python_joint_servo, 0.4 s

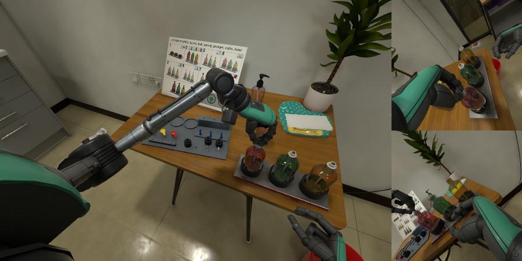R joints -23 43 -29 120 82 25 25, 376 -101 818, 53 84 -14, 84 -54 0, 15, tips 15 32 124, 23 61 125, 6 62 125, -10 40 66, -22 39 60. L joints 47 31 -38 102 68 -75 -24, 503 45 915, 4 -9 -100, -37 93 -9, 0, tips 16 -39 124, 24 -55 125, 7 -53 124, -10 -41 61, -22 -40 55. Torso joints 248. Base. Head 27 39. Camera 128 39 1303, 61 35 -71, 45 -89 -5
right.servo_j([-0.403, 0.744, -0.504, 2.090, 1.425, 0.430, 0.434])
right.gripper.move(0.015)
right.move_thumb(0.015, 0.032, 0.124)
right.move_index(0.023, 0.061, 0.125)
right.move_middle(0.006, 0.062, 0.125)
right.move_ring(-0.010, 0.040, 0.066)
right.move_little(-0.022, 0.039, 0.060)
left.servo_j([0.828, 0.548, -0.664, 1.786, 1.192, -1.305, -0.419])
left.gripper.move(0.000)
left.move_thumb(0.016, -0.039, 0.124)
left.move_index(0.024, -0.055, 0.125)
left.move_middle(0.007, -0.053, 0.124)
left.move_ring(-0.010, -0.041, 0.061)
left.move_little(-0.022, -0.040, 0.055)
torso.move(0.248)
base.move(0.000, 0.000, 0.000)
head.move(0.470, 0.679)

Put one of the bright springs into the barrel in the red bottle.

right.move_thumb(0.015, 0.031, 0.124)
right.move_ring(-0.010, 0.041, 0.066)
right.move_little(-0.021, 0.039, 0.060)
left.gripper.move(0.003)
left.move_thumb(0.016, -0.037, 0.124)
left.move_index(0.024, -0.056, 0.125)
left.move_middle(0.007, -0.055, 0.124)
left.move_ring(-0.010, -0.041, 0.062)
left.move_little(-0.021, -0.040, 0.055)
